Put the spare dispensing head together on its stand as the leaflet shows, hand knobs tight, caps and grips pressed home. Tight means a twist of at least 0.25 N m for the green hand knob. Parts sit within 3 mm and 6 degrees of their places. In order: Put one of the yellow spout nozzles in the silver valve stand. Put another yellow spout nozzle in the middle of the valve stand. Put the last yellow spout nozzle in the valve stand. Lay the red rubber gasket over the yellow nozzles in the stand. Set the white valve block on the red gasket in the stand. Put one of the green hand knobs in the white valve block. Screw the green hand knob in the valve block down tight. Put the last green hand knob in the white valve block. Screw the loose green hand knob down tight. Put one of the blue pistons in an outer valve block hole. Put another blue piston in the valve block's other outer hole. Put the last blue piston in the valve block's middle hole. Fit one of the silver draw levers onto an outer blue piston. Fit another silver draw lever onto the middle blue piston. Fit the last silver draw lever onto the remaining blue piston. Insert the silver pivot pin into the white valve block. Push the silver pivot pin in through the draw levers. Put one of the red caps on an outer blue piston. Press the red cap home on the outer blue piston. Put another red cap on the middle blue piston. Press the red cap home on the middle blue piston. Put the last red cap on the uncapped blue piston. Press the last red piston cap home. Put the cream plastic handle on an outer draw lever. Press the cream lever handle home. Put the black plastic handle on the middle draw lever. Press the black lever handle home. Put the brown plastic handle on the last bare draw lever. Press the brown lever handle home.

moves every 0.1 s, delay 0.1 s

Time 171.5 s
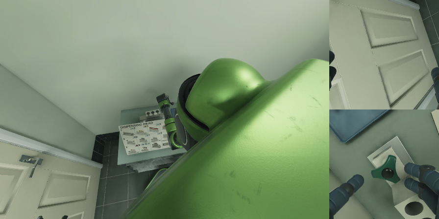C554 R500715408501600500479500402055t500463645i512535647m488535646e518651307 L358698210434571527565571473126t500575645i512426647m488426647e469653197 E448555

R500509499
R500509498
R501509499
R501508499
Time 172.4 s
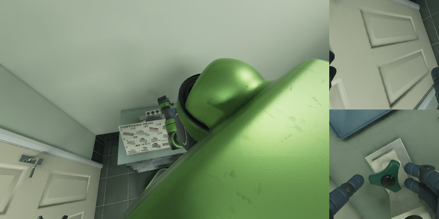C554 R500720407501600500484500401055t500463645i512535647m488535646e519651307 L358698210434571527565571473126t500575645i512426647m488426647e469653197 E448555

Rt500505500i500495500m500495500
Rt500505500i500495500m500495500
Rt500505500i500495500m500495500
Rt500505500i500495500m500495500
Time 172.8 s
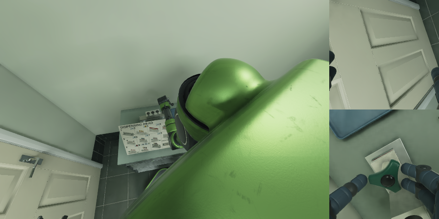C554 R500720407501600500484500401043t500470645i512529647m488530647e519651307 L358698210434571527565571473126t500575645i512426647m488426647e469653197 E448555

Rt500505500i500495500m500501500
Rt500501500i500499500m500499500
Rt500506499i500496499m500495499
Rt500511497i500491498m500489498
Rt500516495i500488497m500486497
Rt500515495
Rt500516495i500487496m500486496
Rt500515495
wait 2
R500499499501502500500
R501499499501506500500
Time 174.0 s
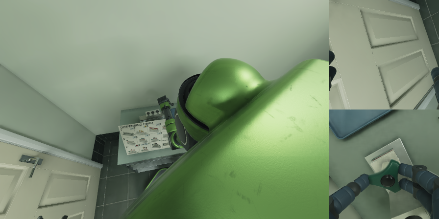C554 R500720407501600500484500401036t500473645i512526646m488528647e519651307 L358698210434571527565571473126t500575645i512426647m488426647e469653197 E448555

R501499499500513500500
R501499500500519500500
R501499500500523500500
R501499499501525500500
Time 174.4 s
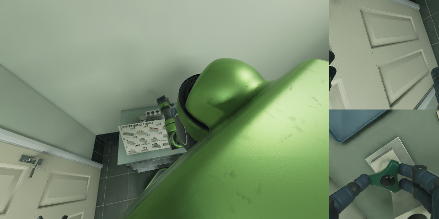C554 R500720407501600500470500405036t500473645i512526646m488528646e518650309 L358698210434571527565571473126t500575645i512426647m488426647e469653197 E448555

R501499499501525500500
R501499499501525500500
R501499499500525500500
R501499499500525500500
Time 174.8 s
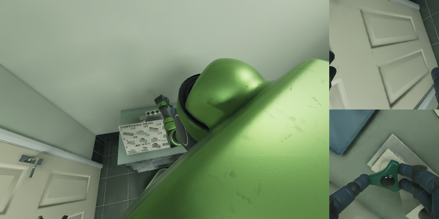C554 R500720407500600501445501417036t500473645i512526646m488527646e516649311 L358698210434571527565571473126t500575645i512426647m488426647e469653197 E448555

R501499499500525500500
R502498499500525500500
R502499499500525500500
R502499499500526500500
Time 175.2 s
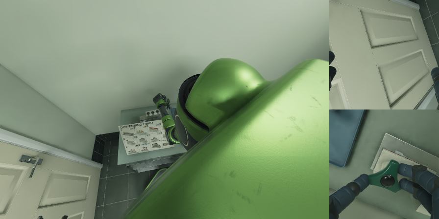C554 R501720407500600500424500436036t500473645i512526646m488527646e514648316 L358698210434571527565571473126t500575645i512426647m488426647e469653197 E448555

R501499499500526500500
R501499499500526500500
R501499499500525500500
R501499499500525500500
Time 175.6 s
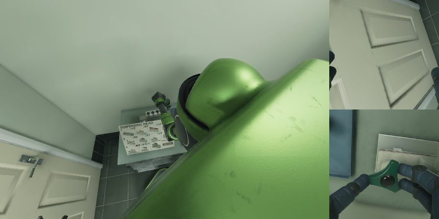C554 R501720407500600500408500460036t500473645i512526646m488527646e512646320 L358698210434571527565571473126t500575645i512426647m488426647e469653197 E448555

R501498499500525500500
R501498499500525500500
R501498498500525500500
R501498498500525500500
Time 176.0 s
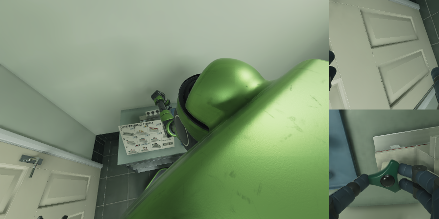C554 R501720407500600500401500487036t500473645i512526646m488527646e511644325 L358698210434571527565571473126t500575645i512426647m488426647e469653197 E448555

R500499498500525500500
R500499498500525500500
R500498498500525500500
R500499498500525500500
